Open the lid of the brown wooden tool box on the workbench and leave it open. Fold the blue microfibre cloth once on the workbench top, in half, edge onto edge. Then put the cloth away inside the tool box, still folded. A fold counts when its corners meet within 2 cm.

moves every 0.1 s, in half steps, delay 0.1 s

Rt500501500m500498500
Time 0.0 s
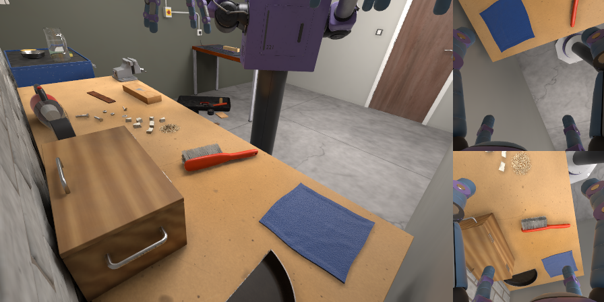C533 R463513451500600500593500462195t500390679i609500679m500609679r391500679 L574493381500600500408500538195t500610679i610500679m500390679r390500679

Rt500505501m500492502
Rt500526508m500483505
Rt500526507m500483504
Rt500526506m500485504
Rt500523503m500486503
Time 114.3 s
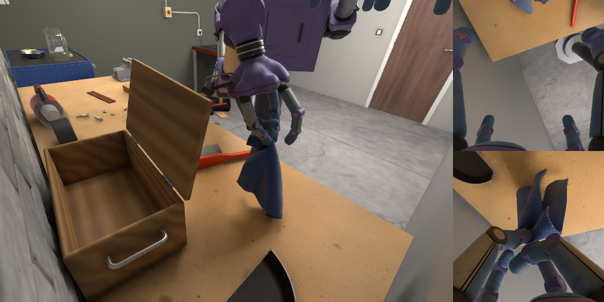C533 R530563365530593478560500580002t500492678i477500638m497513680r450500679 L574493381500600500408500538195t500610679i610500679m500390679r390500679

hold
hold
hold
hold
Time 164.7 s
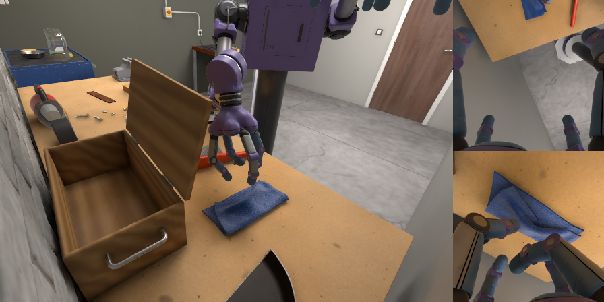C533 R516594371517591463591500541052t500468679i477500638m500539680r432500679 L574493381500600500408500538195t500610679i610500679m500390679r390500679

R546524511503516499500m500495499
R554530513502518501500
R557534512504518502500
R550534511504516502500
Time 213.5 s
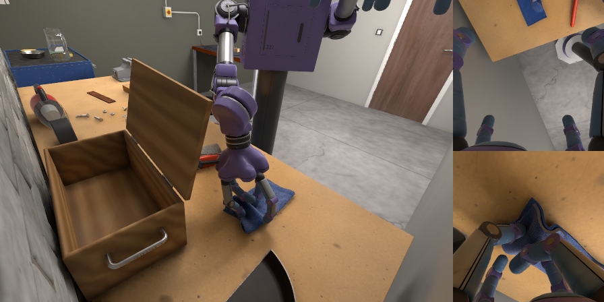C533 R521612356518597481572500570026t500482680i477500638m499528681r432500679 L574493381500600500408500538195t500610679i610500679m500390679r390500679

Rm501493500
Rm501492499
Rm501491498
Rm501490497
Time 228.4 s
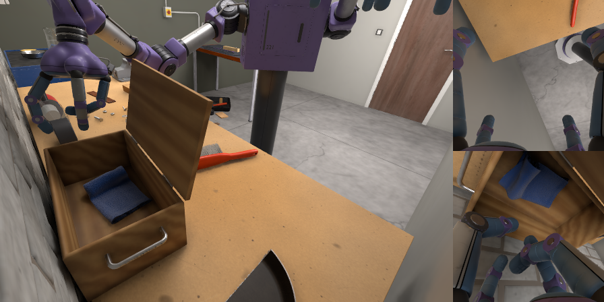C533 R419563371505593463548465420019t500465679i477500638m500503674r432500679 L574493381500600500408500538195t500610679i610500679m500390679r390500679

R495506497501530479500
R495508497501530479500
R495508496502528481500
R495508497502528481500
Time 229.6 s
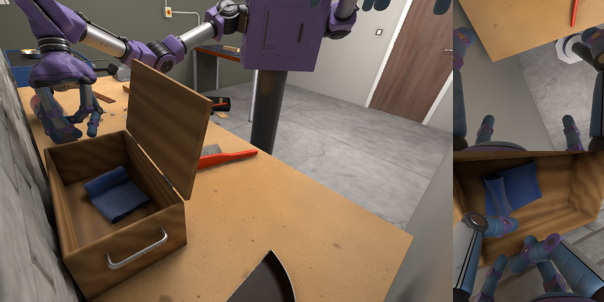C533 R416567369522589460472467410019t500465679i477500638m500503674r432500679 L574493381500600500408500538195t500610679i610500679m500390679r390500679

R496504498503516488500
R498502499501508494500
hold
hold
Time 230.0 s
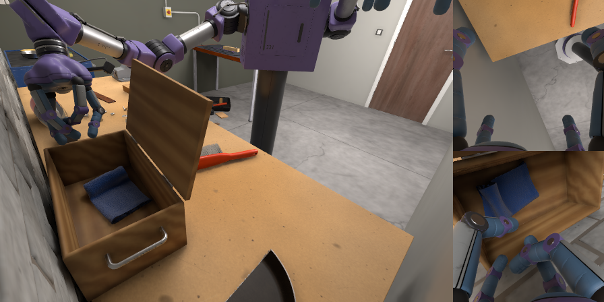C533 R415568369526588459459472413019t500465679i477500638m500503674r432500679 L574493381500600500408500538195t500610679i610500679m500390679r390500679

R500500500500500500500
hold
R504500497499502497500
R511502492499506493500
R521506484500510487500
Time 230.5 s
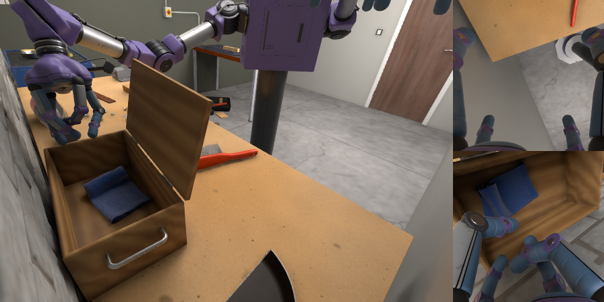C533 R415568369526587459458472414019t500465679i477500638m500503674r432500679 L574493381500600500408500538195t500610679i610500679m500390679r390500679

R533508474499514479500
R540508468498516472500
R542508467497518470500
R540508468497520470500
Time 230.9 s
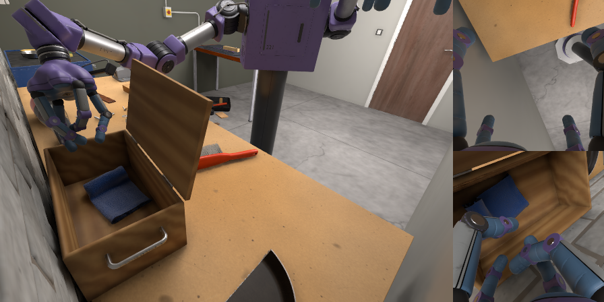C533 R422569363534583455446478418019t500465679i477500638m500503674r432500679 L574493381500600500408500538195t500610679i610500679m500390679r390500679

R540508468497522470500
R535506468499520469500
R532504471499520469500
R530502470498520468500
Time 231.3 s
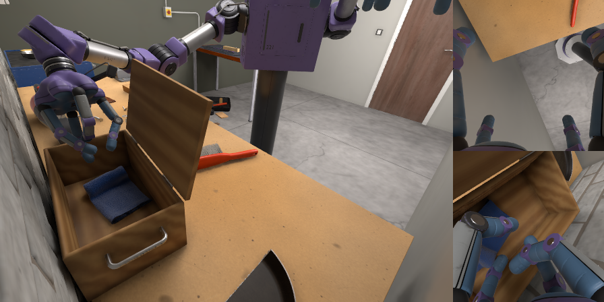C533 R431570356545573449431492428019t500465679i477500638m500503674r432500679 L574493381500600500408500538195t500610679i610500679m500390679r390500679

R526502473498520468500
R524500474499520471500
R520500476500518473500
R518502482501514476500
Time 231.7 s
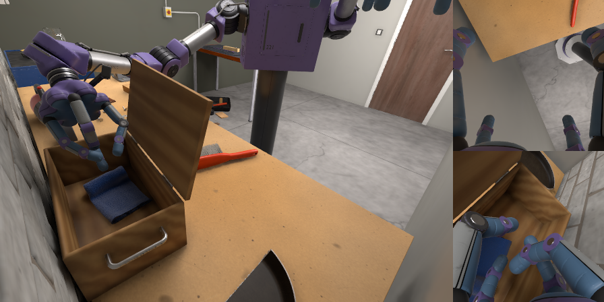C533 R437570350552562441421508439019t500465679i477500638m500503674r432500679 L574493381500600500408500538195t500610679i610500679m500390679r390500679

R511502486500512482500
R507500490499508488500
hold
hold
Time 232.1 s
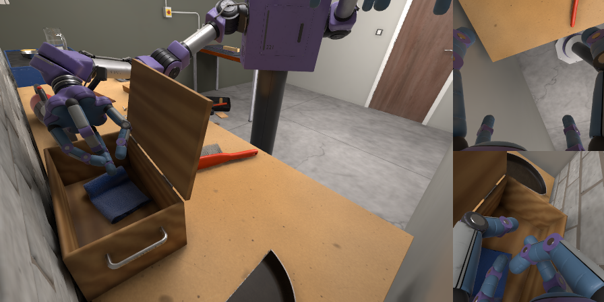C533 R440570347555555437418520446019t500465679i477500638m500503674r432500679 L574493381500600500408500538195t500610679i610500679m500390679r390500679

hold
Rr484500500
hold
Rr484500499
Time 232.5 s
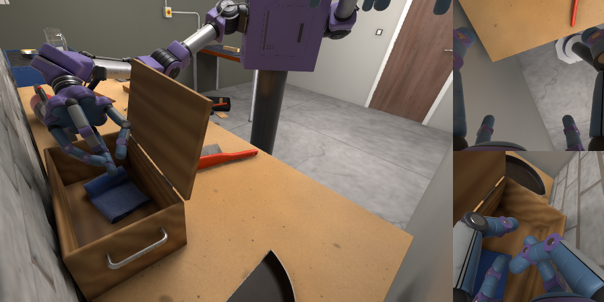C533 R440570347555554437418520446019t500465679i477500638m500503674r425500679 L574493381500600500408500538195t500610679i610500679m500390679r390500679

Rr487500499
Rr490500500
Rr492500500
Rr494500500
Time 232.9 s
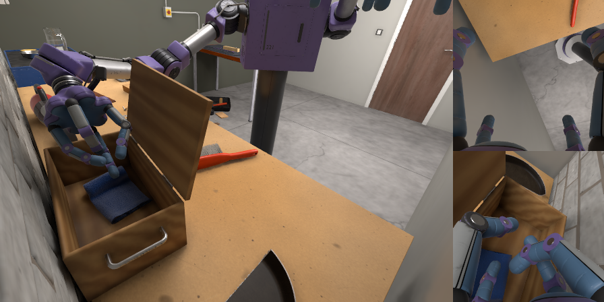C533 R440570347555554437418520446019t500465679i477500638m500503674r409500679 L574493381500600500408500538195t500610679i610500679m500390679r390500679

Rr494500500
Rr494500500
Rr494500500
Rr494500500
Rr494500500
Rr494500500
R503510499r494500499
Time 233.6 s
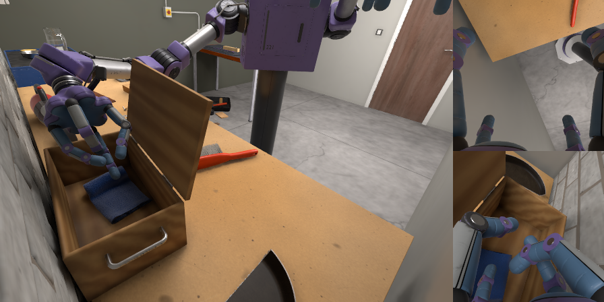C533 R440570347555554437418520446019t500465679i477500638m500503674r396500679 L574493381500600500408500538195t500610679i610500679m500390679r390500679

R504526497499502497500r494500499
R502544496498504495500r493500498
R499552497
R498552499497504496500r496500499
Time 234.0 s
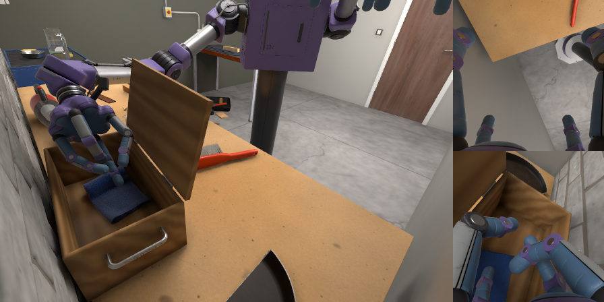C533 R440576346555553435418521447019t500465679i477500638m500503674r388500677 L574493381500600500408500538195t500610679i610500679m500390679r390500679

R497546501497504496500
R495534502497504496500
R497514501
hold
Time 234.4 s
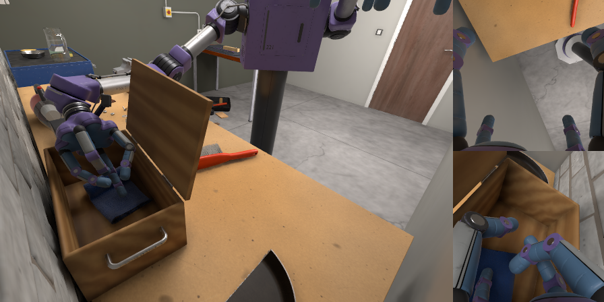C533 R440585346555550433417522449019t500465679i477500638m500503674r385500677 L574493381500600500408499538195t500610679i610500679m500390679r390500679

hold
hold
R497506501498502499500
R497512501497502496500
R497514501497502496500
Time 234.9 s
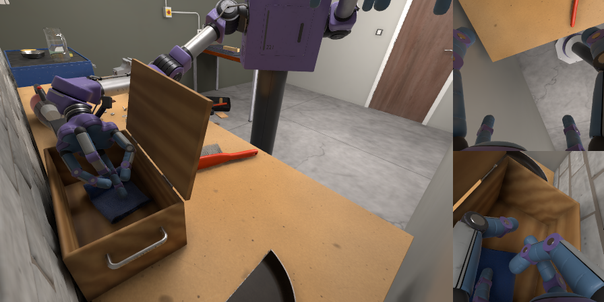C533 R439586346555549432417522449019t500465679i477500638m500503674r385500677 L574493381500600500408499538195t500610679i610500679m500390679r390500679

R497512501
R501508498496502498500
R503504493495504496500
R509502486494504495500
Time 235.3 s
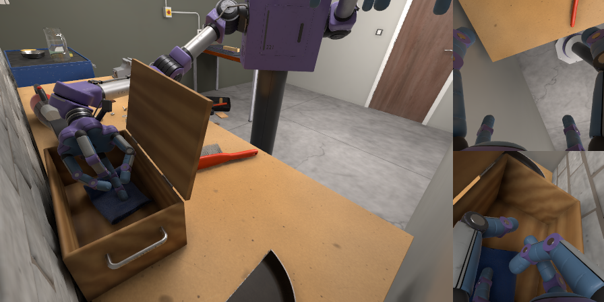C533 R439587346555547431417523450019t500465679i477500638m500503674r387499677 L574493381500600500408500539195t500610679i610500679m500390679r390500679

R512500484491506496500
R515500483491506496500
R515500483489506495500
R515500483489506495500
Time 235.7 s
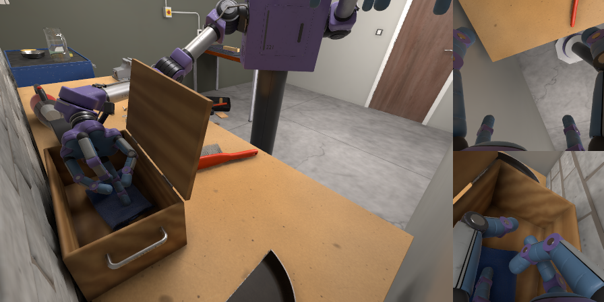C533 R441586343554542427416523452019t500465679i477500638m500503674r387499677 L574493381500600500408500538195t500610679i610500679m500390679r390500679

R514500485491504496500
R510500489491504496500
R506500492493504497500
R504502497
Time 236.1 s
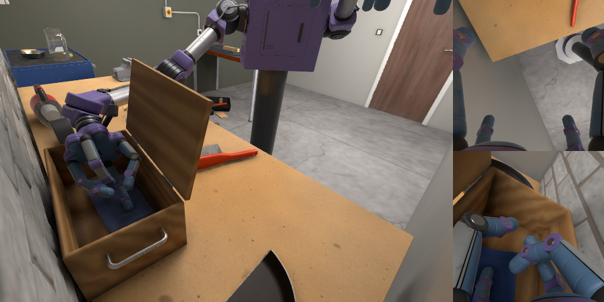C533 R444586340552536423415523453019t500465679i477500638m500503674r387499678 L574493381500600500408500538195t500610679i610500679m500390679r390500679

hold
hold
hold
R503490504494498499500
R505478507490492502500
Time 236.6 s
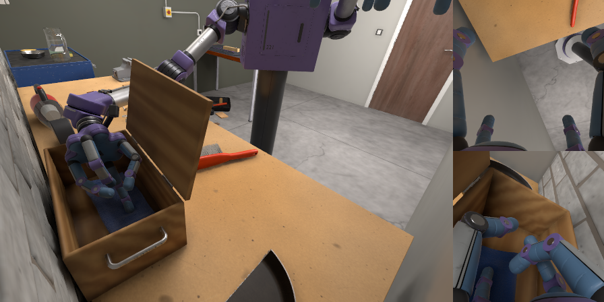C533 R444586340552535422415523453019t500465679i477500638m500503674r387500678 L574493381500600500408500538195t500610679i610500679m500390679r390500679

R510456511488486506500
R513438511489482513500
R510430511493478519500
R506434514497474525500
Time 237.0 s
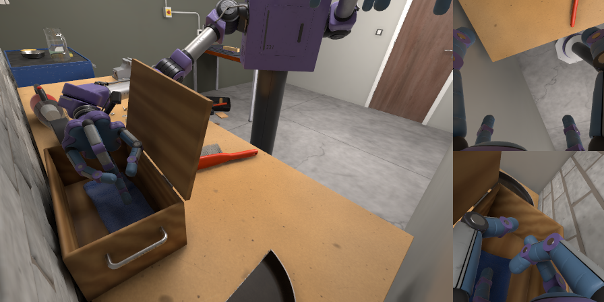C533 R446576342558533425419513443019t500465679i477500638m500503674r386500677 L574493381500600500408499538195t500610679i610500679m500390679r390500679

R498446519498474528500
R490460522500476529500
R484470524500476529500
R481476526502476528500
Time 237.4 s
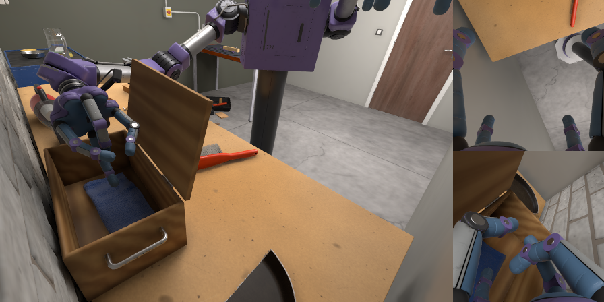C533 R445566347562544435429497430019t500465679i477500638m500503674r386500677 L574493381500600500408500539195t500610679i610500679m500390679r390500679

R475480528501478529500
R470484530501478529500
R467486531503478530500
R467484533503478530500
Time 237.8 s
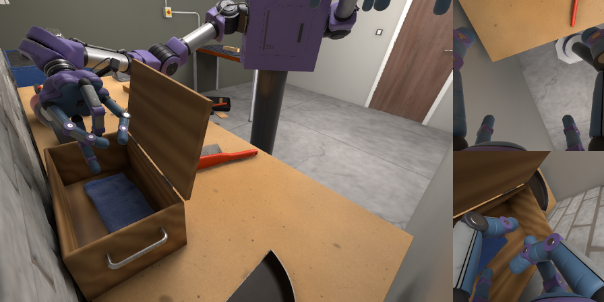C533 R440562353561557446444483419019t500465679i477500638m500503674r386500677 L574493381500600500408500538195t500610679i610500679m500390679r390500679

R464484534503476530500
R461486535504476529500
R459490536504478529500
R458492537504478529500
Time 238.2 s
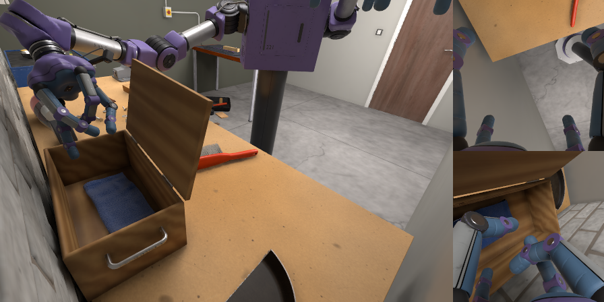C533 R431560361555571456463474411019t500465679i477500638m500503674r386500677 L574493381500600500408500538195t500610679i610500679m500390679r390500679

R459492536503478526500
R461494530504482524500
R468498525504486520500
R478500518503490512500
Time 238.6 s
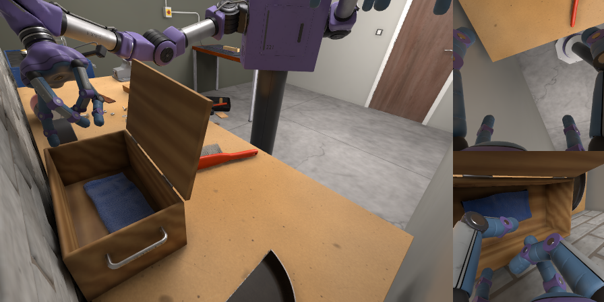C533 R422559368547581465481471406019t500465679i477500638m500503674r386500677 L574493381500600500408500538195t500610679i610500679m500390679r390500679

R489502508502494505500
R496500503501498503500
hold
hold
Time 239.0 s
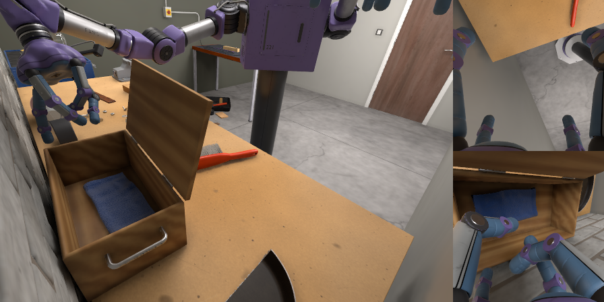C533 R420559370545583467485471405019t500465679i477500638m500503674r386500677 L574493381500600500408500538195t500610679i610500679m500390679r390500679

hold
R497494507t500482500i543500533m500536505r560500502
R490484520t500472500i582500540m500562505r549500502
R484476534t500470500i578500535m500555504r533500499
R478470547t500480500i552500514m500540500
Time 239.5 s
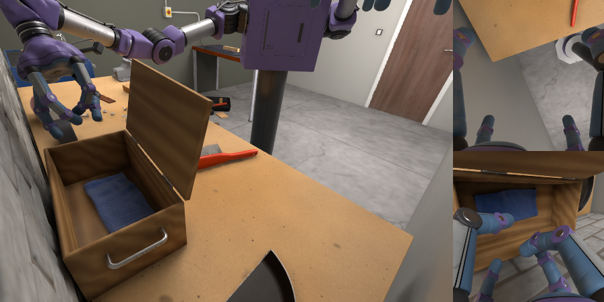C533 R419557372544583467485471405061t500450679i510500665m500530679r427500682 L574493381500600500408499538195t500610679i610500679m500390679r390500679

R471468560497500496500i529500502r497500499
R469470569495500496500i515500500
R469478574495500493500
R471484575491498491500
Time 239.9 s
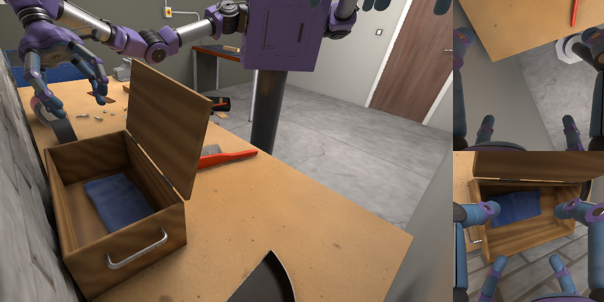C533 R414551384545582465485469406119t500430679i567500679m500569679r430500679 L574493381499600500408499538195t500610679i610500679m500390679r390500679

R474490568491498491500
R476492559493498492500
R480494550493500492500
R485494541495500493500
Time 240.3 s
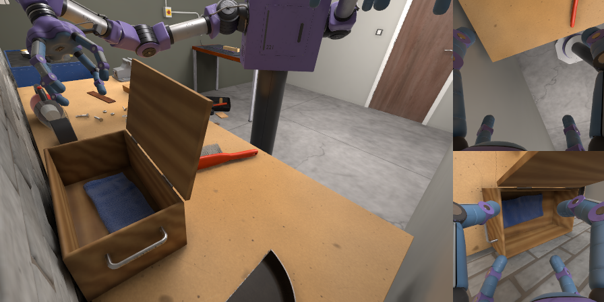C533 R409548397549578461484465408120t500430679i570500679m500570679r430500679 L574493381499600500408499538195t500610679i610500679m500390679r390500679

R488494530495500496500
hold
R498500504
hold
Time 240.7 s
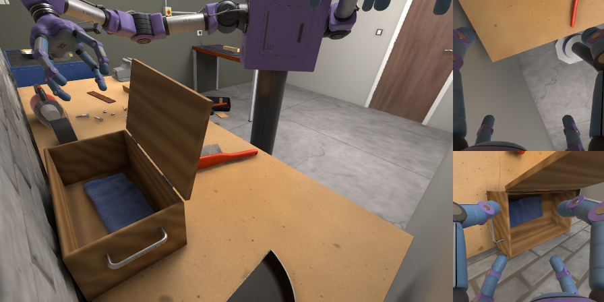C533 R407547404551576459483462409120t500430679i570500679m500570679r430500679 L574493381499600500408499538195t500610679i610500679m500390679r390500679

hold
hold
hold
hold
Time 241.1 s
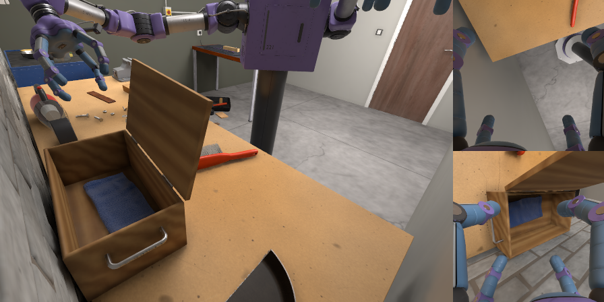C533 R407547404551575459483462409120t500430679i570500679m500570679r430500679 L574493381500600500408500538195t500610679i610500679m500390679r390500679

hold
hold
hold
hold
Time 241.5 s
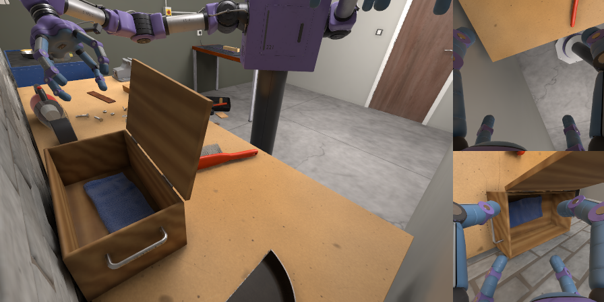C533 R407547404551575459482462409120t500430679i570500679m500570679r430500679 L574493381500600500408500538195t500610679i610500679m500390679r390500679

done
